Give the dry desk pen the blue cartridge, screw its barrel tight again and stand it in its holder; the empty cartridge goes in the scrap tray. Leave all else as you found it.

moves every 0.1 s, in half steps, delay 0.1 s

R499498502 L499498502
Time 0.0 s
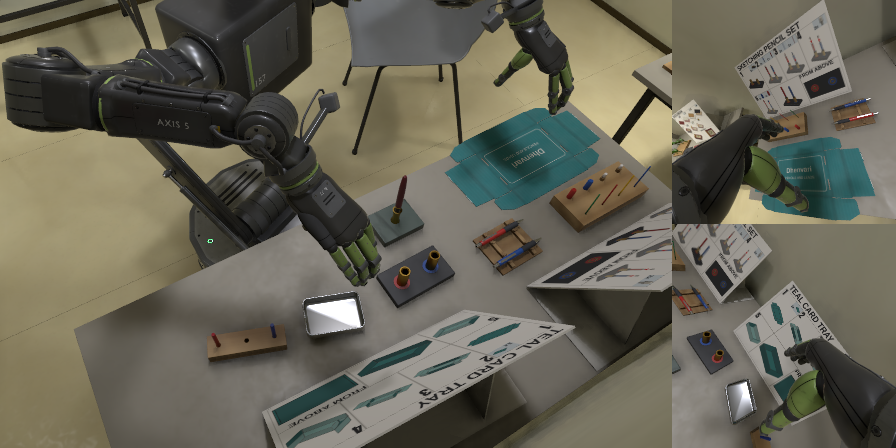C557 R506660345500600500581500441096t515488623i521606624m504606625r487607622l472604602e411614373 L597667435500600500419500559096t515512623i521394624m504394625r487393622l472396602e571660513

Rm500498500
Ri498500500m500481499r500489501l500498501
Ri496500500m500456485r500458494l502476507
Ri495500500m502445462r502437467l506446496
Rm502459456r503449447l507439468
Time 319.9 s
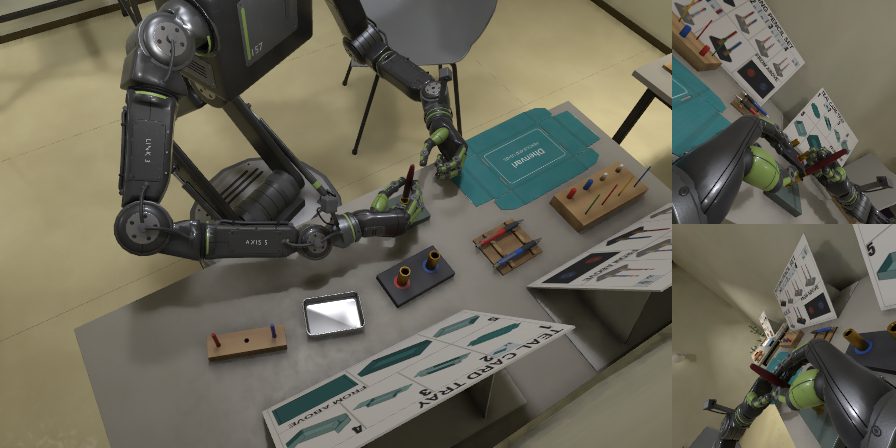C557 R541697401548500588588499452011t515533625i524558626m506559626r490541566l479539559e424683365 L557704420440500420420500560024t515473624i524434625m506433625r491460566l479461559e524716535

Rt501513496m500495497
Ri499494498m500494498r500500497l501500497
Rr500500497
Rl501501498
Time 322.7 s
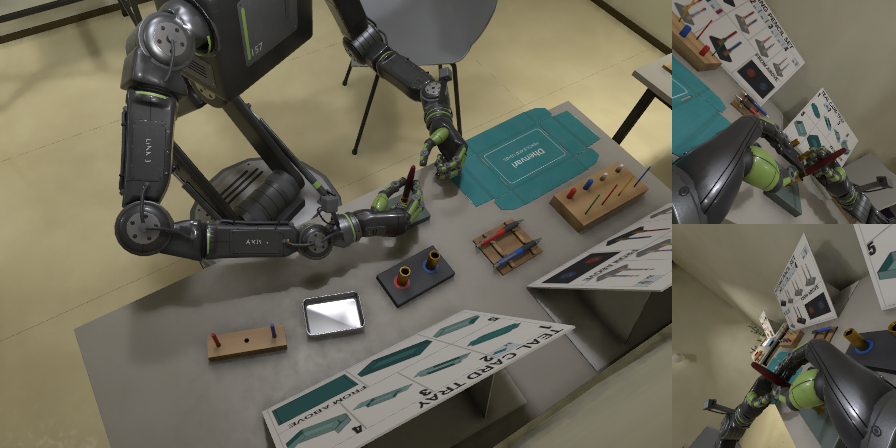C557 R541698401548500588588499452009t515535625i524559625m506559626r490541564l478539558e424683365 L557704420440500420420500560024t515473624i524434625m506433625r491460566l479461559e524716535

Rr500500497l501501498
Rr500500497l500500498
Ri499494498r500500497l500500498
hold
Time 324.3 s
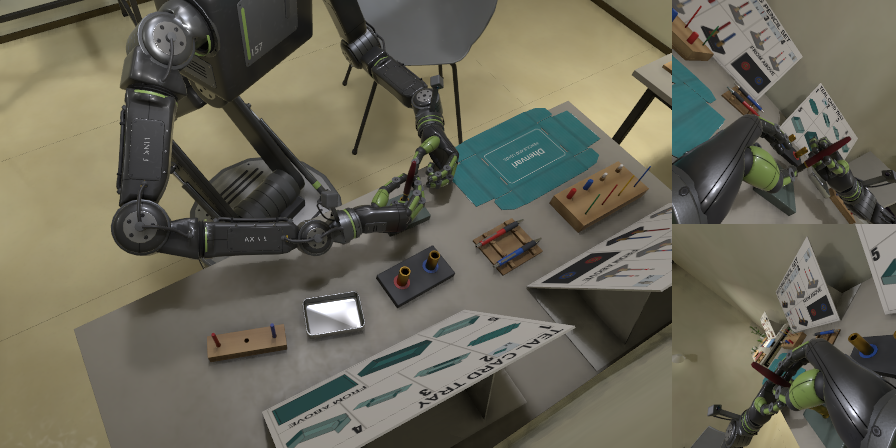C557 R541694401548500588588499452009t515535624i524559625m506559626r490542556l478542551e424681364 L551705414440500420420500560024t515473624i524434625m506433625r491460566l479461559e523717532

R499490502 L481500482
R499490502 L481500482
L483502484
L483502484
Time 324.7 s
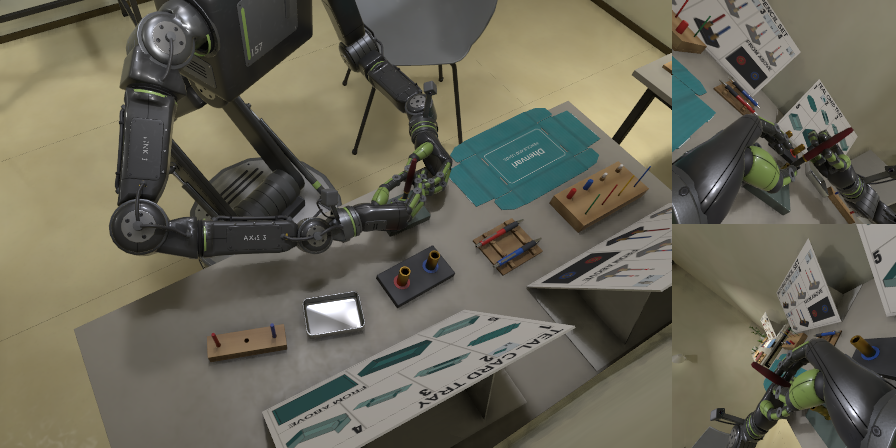C557 R541692401548500588588499452009t515535624i524559625m506559626r490542556l478542551e424680364 L547706410440500420420500560024t515473624i524434625m506433625r491460566l479461559e521718530

L483500484
L486496485
L488496487
L489498489
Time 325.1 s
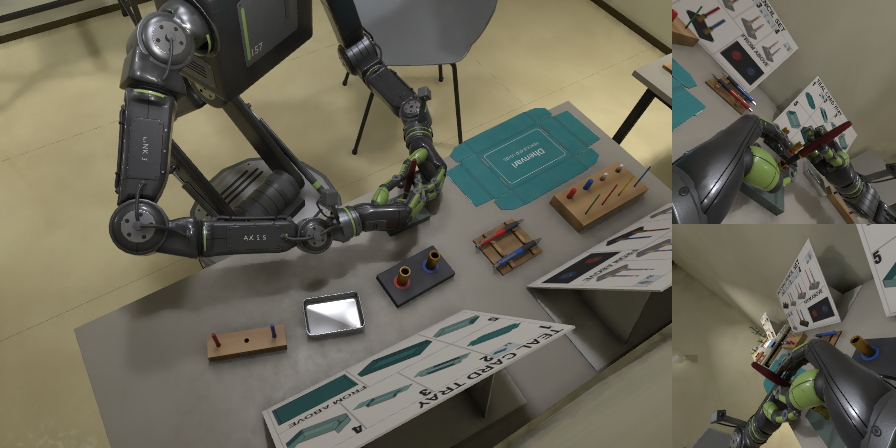C557 R541692401548500588588499452009t515535624i524559625m506559626r490542556l478542551e423680364 L544706406440500420420500560024t515473624i524434625m506433625r491460566l479461559e521719527

L491498490
L494496491
L495498495
hold
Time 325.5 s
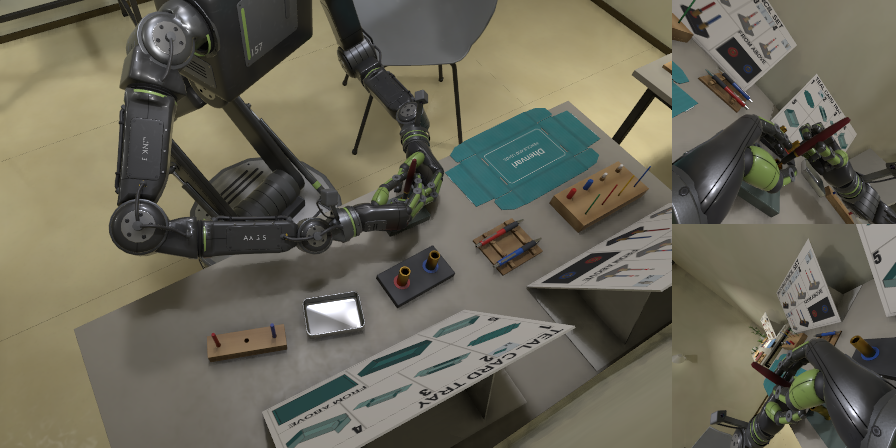C557 R541692401548500588588499452009t515535624i524559625m506559626r490542556l478542551e423680364 L542706404440500420420500560024t515473624i524434625m506433625r491460566l479461559e520719525

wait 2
L501496502t500496500i500505500m500505500
hold
Li500505500m500505500
L501498502t500497500i500505500m500505500
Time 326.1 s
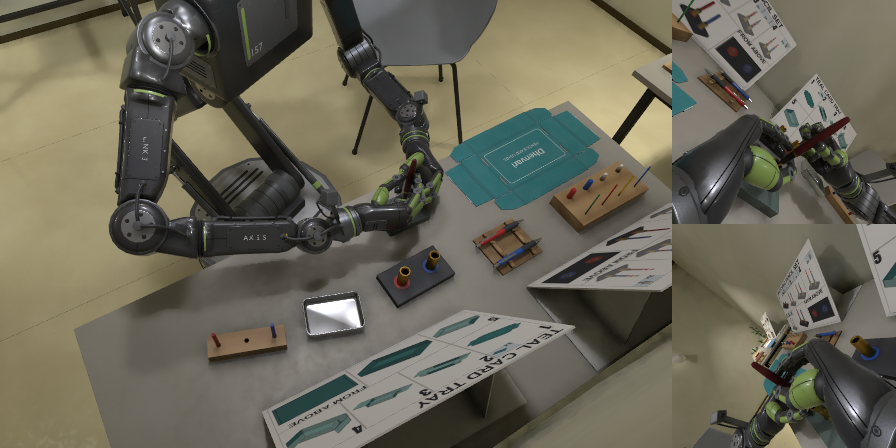C557 R541692401548500588588499452009t515535624i524559625m506559626r490542556l478542551e423680364 L542706403440500420420500560018t515470624i524437625m506437625r491460566l479461559e520719525

Lt500497500i500505500m500505500
Li500505500m500505500
Lt500497501i500506500m500505500
Lt500497501i500501500m500505500
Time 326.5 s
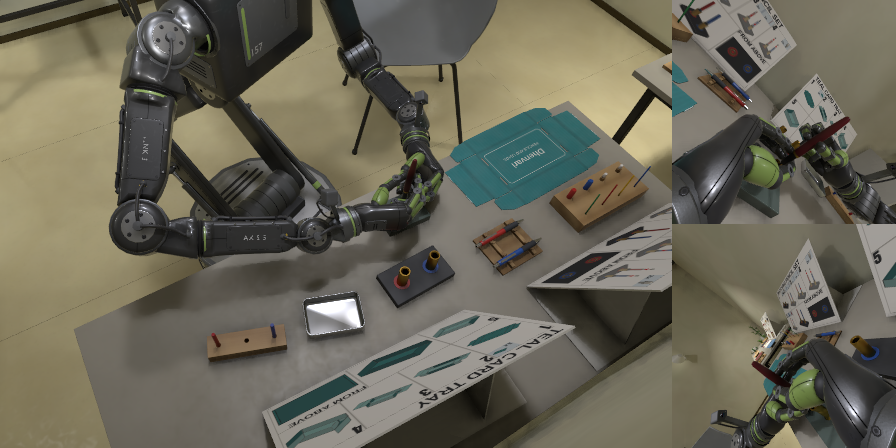C557 R541692401548500588588499452009t515535625i524559625m506558626r490542556l478542551e423680364 L543706403441500420420500559009t515467624i524442626m506443625r491460566l479461559e520719525

Lt500498499i499502499m500501499
Lt500494497i498504498m500502498r499500499l500500499
Lt501491496i498506498m499504497r499500497l500500497
Li499506498
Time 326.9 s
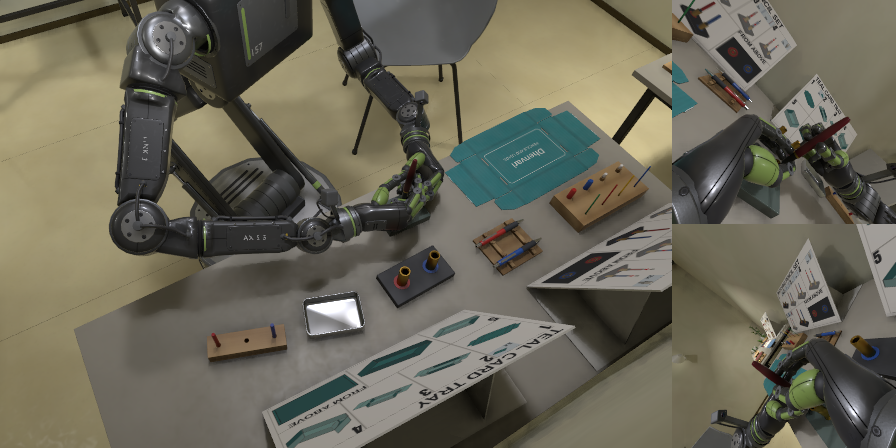C557 R541692401548500588588499452009t515535625i524559625m506558625r490542556l478542551e423680364 L543706403440500420420500560008t515466624i524444626m506444625r490460566l479461559e520719525

Lt501491498m500505498r500500497
Li499506498r500500497l501499498
Ll501499498
Lt500493498i499505498m499504498
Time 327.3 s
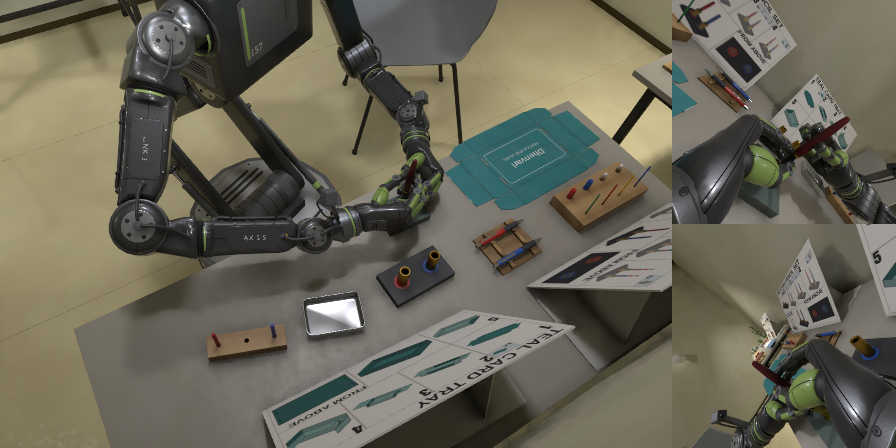C557 R541692401548500588588499452009t515535625i524559625m506558625r490542556l478542551e423680364 L543706403441500420420500559006t515465624i524444626m507444625r490460562l479460556e520719525

Lt500497499i500502499m500501499r500500501l500501500
Lt500501500i500499500m500499500l500501501
Lt500503500i500497500m500497500
Lt500503500i500497500m500497500l500500501
hold
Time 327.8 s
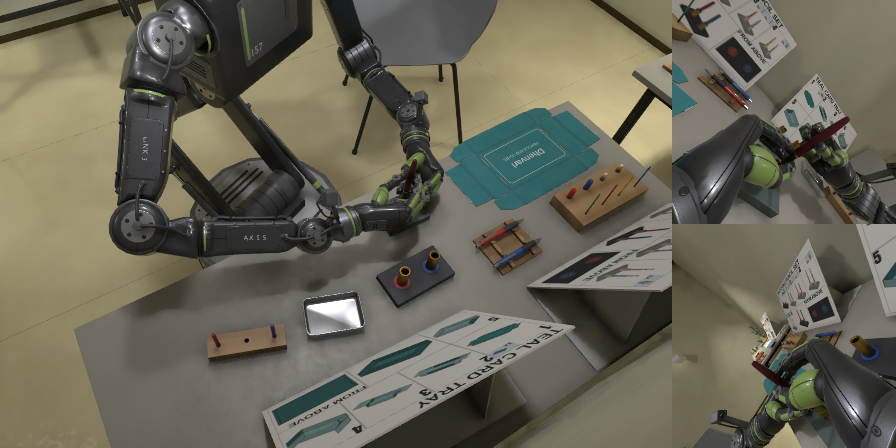C557 R541692401548500588588499452009t515535625i524559625m506558625r490542556l478542551e423680364 L543706403440500420420500560011t515468624i524442626m506442625r490460562l479461556e520719525

Lt500499500
L500498500i500497500m500498500r500500501l500500501
L499498498t500499500i500498500r500500502l500500502
Lr500500502
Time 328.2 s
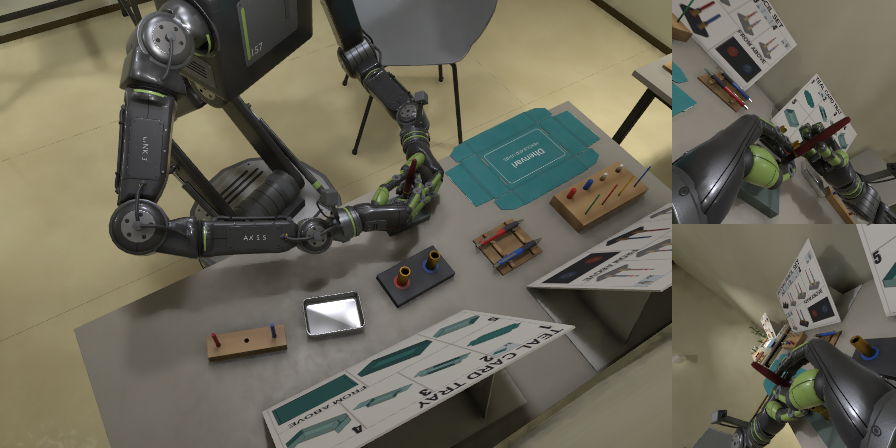C557 R541692401548500588588499452009t515535625i524559625m506559625r490542556l478542551e423680364 L543706403440500420420500560013t515468624i524439626m507440625r490460563l478461557e520719525

Lr500500502
Lr500500502l501500501
Ll501500501
Lt500496500i500506500m500505500
Ll500500501
Lt500496500i500506499m500505500
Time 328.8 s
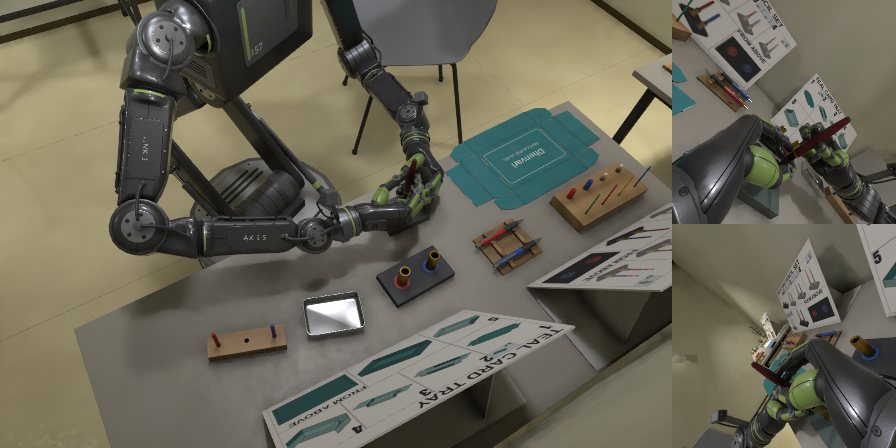C557 R541692401548500588588499452009t515535625i524559625m506559626r490542556l478542551e423680364 L543706403440500420420500560012t515467624i524439626m507440625r490460566l479461559e520719524

Lt500499500i499502500m500501500
Lt500495499i499503499m500502499l500500499
Lt501490497i499505498m499504498r500500497l500500497
Lt501489497i499506498l501500497
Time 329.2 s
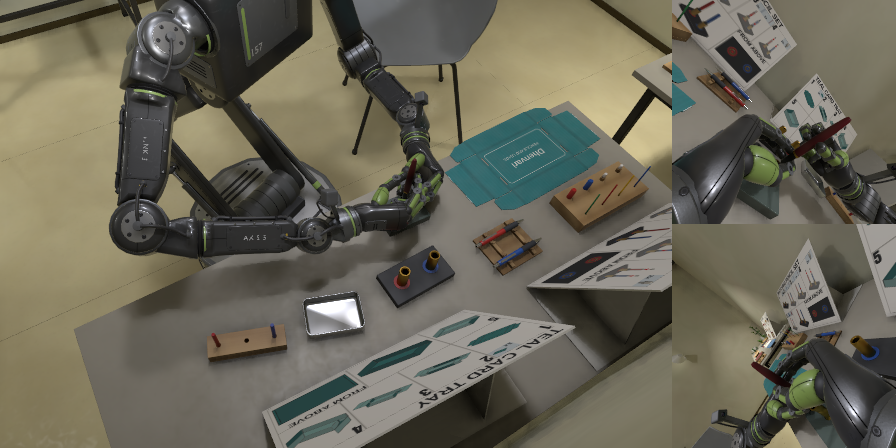C557 R541692401548500588588499452009t515535624i524559625m506559626r490542556l478542551e423680364 L543706403441500420420500559008t515466625i524443626m507443626r490460566l478461559e520719524

Lt501489497i499507498m499506498r500500497
Lr500500497l501499498
Ll501499498
Lr500500497l500500498
Rt500511497i498494498m500495499r500501500 Lr500500497l500500498
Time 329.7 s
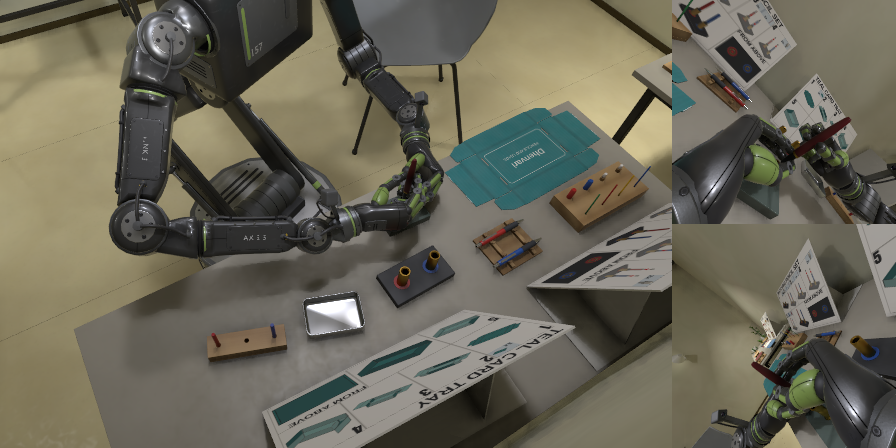C557 R541692401548500588588499452009t515535624i524559625m506559626r490542556l478542551e423680364 L543706403440500420420500560006t515465625i524444626m506444626r490460561l479460555e520719524

hold
Lr500499497l500499498
hold
Rt500509497i499495498m500496498
Rt500503499i500498499m500498499 Lr500499499l500499499
Rt500499500i500501500m500501500
Rt500497500i500503500m500503500
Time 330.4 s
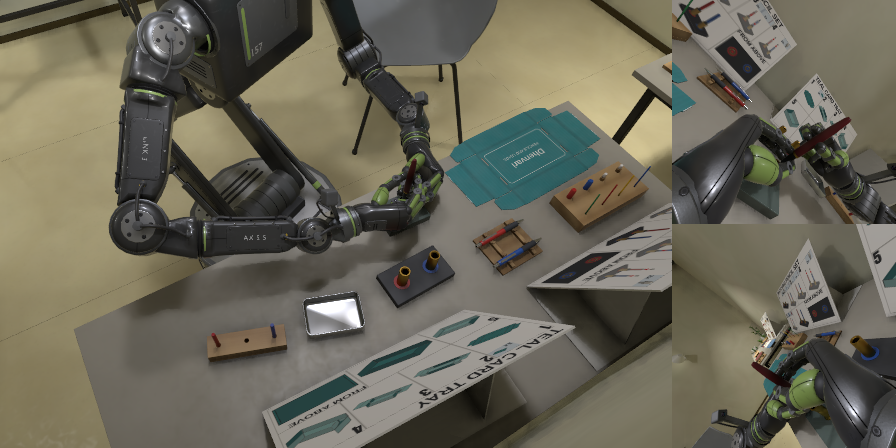C557 R541692401548500588588499452009t514534625i523559625m507559626r490543556l478542551e423680364 L543706403440500420420500560006t515465625i524444626m506444626r490459557l478459552e520719524

Rt500497500i500504500m500504500 Lr499499499
hold
Ri500501500
Rm500501500r500499502l500500502
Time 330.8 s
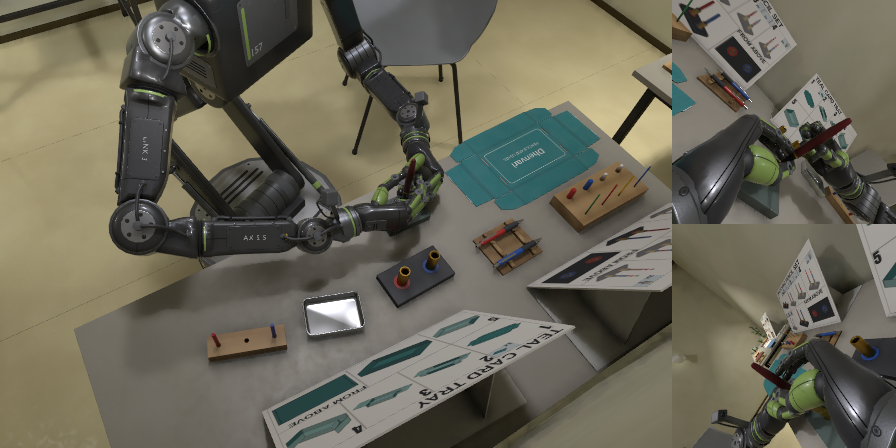C557 R541692401548500588588499452016t514531625i523563625m507563626r490543556l478542551e423680364 L543706403440500420420500560006t515465625i524444626m506444626r490458556l478458551e520719524

Rt501500500i500499500m500500499r500498506l500499503
Rr500499505l501497504
R498498501l501498505
Rr500500502l500500503
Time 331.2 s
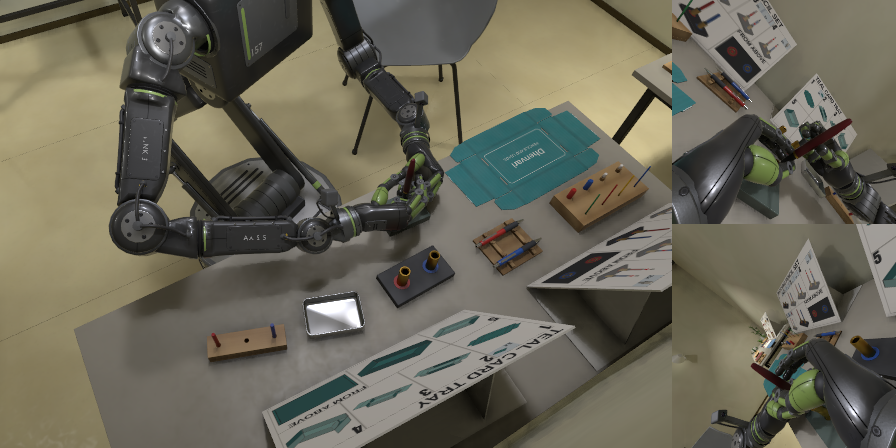C557 R541692401548500588588499452016t515531625i523562625m506563625r490541561l478540554e423680364 L543706403440500420420500560006t515465625i524444626m506444626r489458556l478458551e520719524

Rr500500502l500500503
Rr500500502
Rr500500502
Rt500506500i500496500m500495500r500499503l501500501
hold
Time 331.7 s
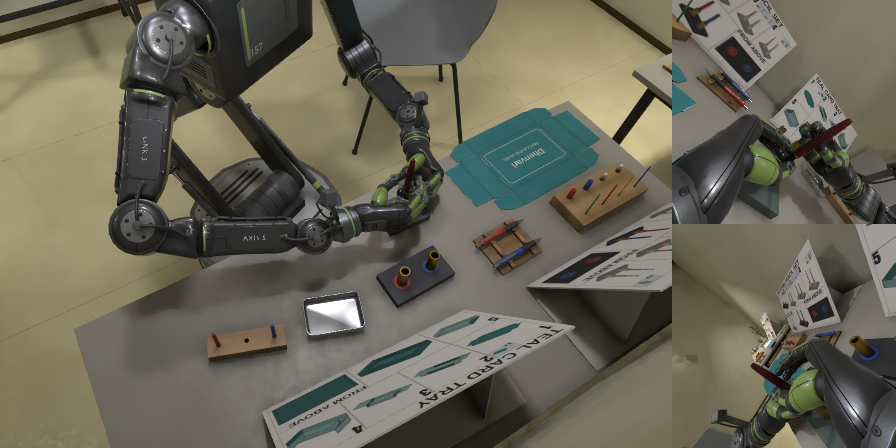C557 R541692401548500588588499452016t515531625i523562625m506563625r490541564l478539558e423680364 L543706403440500420420500560006t515465625i524444626m506444626r489458556l478458551e520719524

Rt500506500i500495500m500495500l500500501
Rt500503499i500499500m500499500
Rt501507497i500498499m500497498r500500499
Rt501512496i499496498m499496497r500500497l501500497
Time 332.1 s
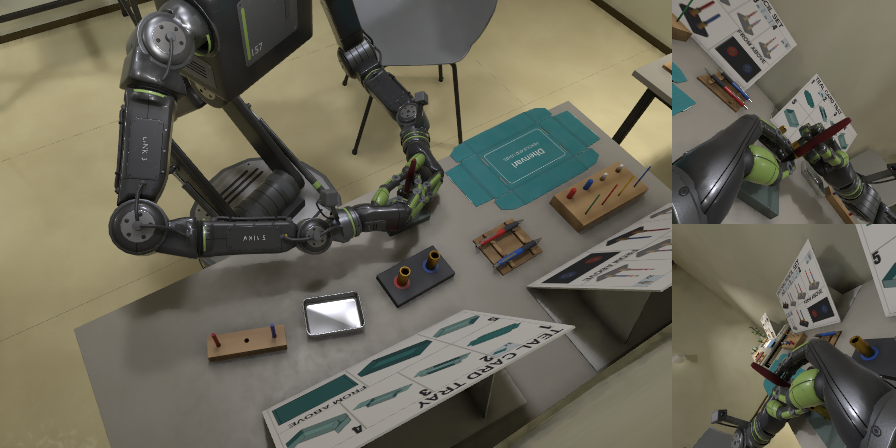C557 R541692401548500588588499452010t515534625i524559626m507559626r490540566l479539559e423680364 L543706403440500420420500560006t515465625i524444626m506444626r489458556l478458551e520719524

Ri499495498m499495497
Rr500500497
Rr500500497l501500497
hold
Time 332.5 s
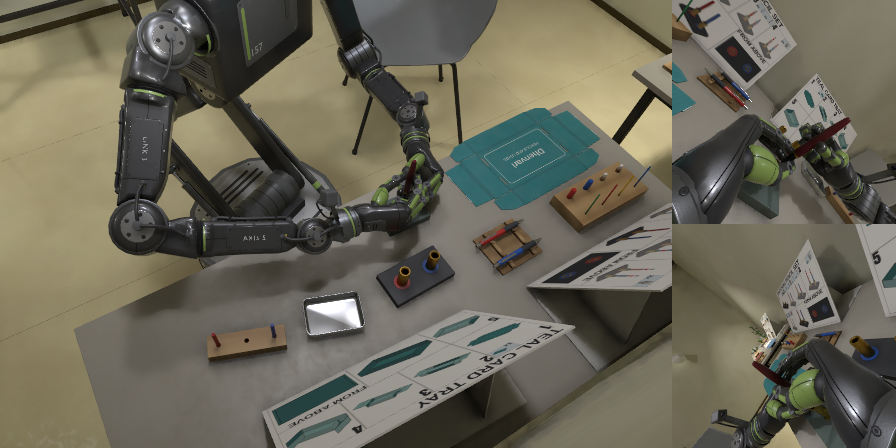C557 R541692401548500588588499452009t515535624i524559625m506559625r490540563l479539557e423680364 L543706403440500420420500560006t515465625i524444626m506444626r489458556l478458551e520719524

Rr500500497 Lt500489496m500504498r500499500
Rr500501497l500500498
hold
hold
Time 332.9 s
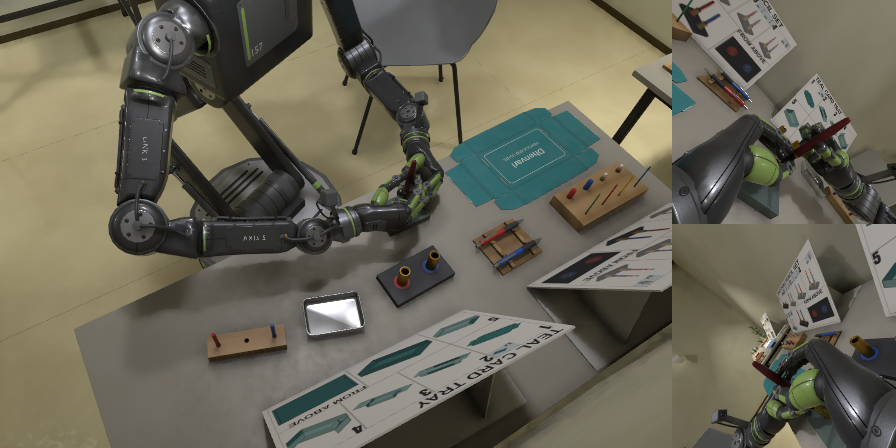C557 R541692401548500588588499452009t515535624i524559625m506559625r490540560l479539554e423680364 L543706403440500420420500560006t515465624i524444626m506444625r490457556l478458551e520719524

Rt500508498i499496499m500496499r500500498l500501499
Rt500503499i500499499m500499499r500500499l500501500
Rt500499500i500501500m500501500r500500501l500500501 L499498502
Rt500497500i500503500m500503500
hold
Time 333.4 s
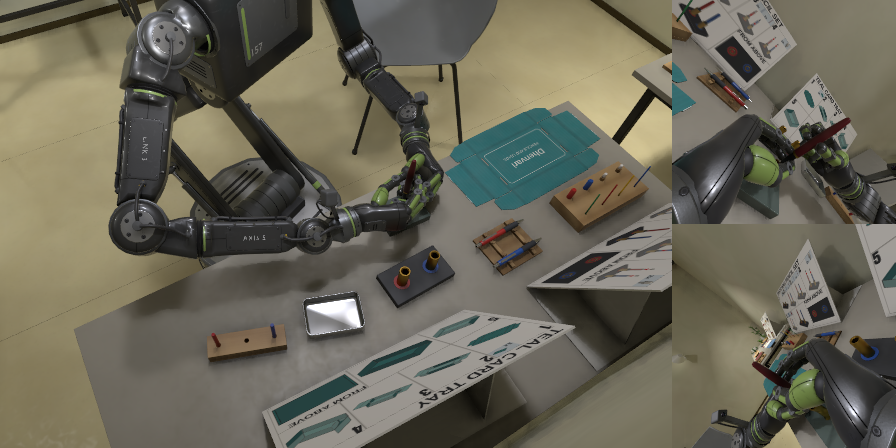C557 R541692401548500588588499452011t515533625i524560625m506560625r490541559l479540553e423680364 L542706403441500420420500559006t515465624i524444626m506444625r490457556l478458551e520719524

hold
Ri501500500
R500496500i500499500
R499496498m500499500
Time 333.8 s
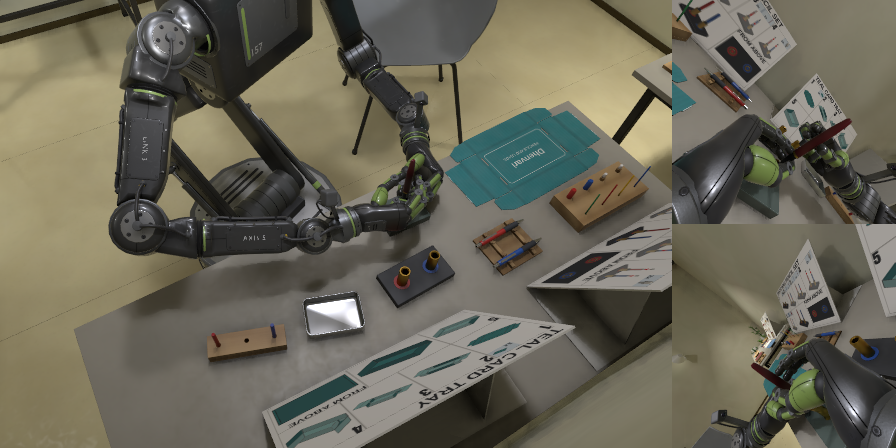C557 R541692401548500588588499452015t515531625i524562625m506562625r490541559l479539554e423680364 L542706403440500420420500560006t515465624i524444626m506444625r490457556l478458551e520719524

hold
hold
hold
Rt500501499i500496500m500495500r500500507l500500506
hold
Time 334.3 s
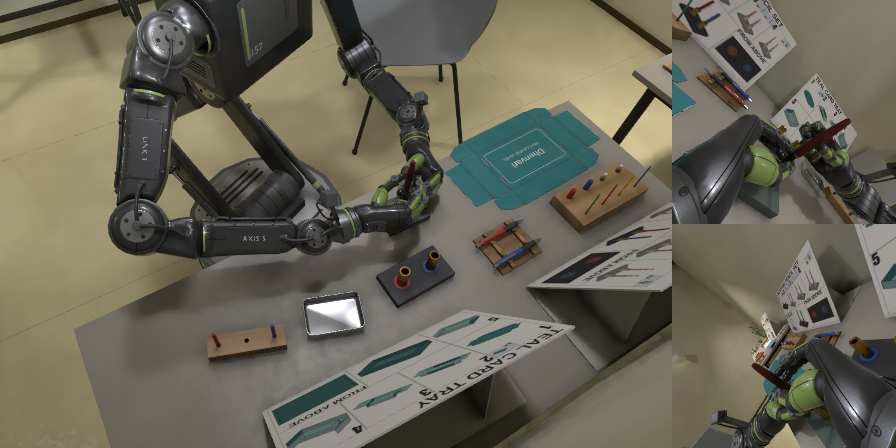C557 R541692400548500588588499452015t515531625i523561625m506561625r490541559l479539554e423680364 L542706403440500420420500560006t515465624i524444626m506444625r490457556l478458551e520719524

Rt500501500i500496500m500495500
Rt501500500i500496500m501500500
Ri500495500m500501500
Ri500495500
